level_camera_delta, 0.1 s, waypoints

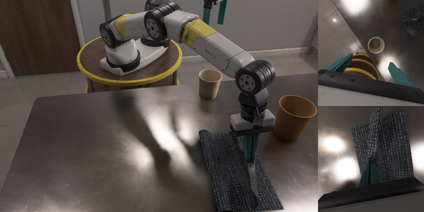R 275 615 492, 13 98 -16, -99 11 -10, 3. L 202 381 908, 0 100 0, -60 0 -80, 110. Camera 1577, 0 65 76, 100 1 0

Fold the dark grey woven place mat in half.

R504511500500500500497 L500500499500500500500
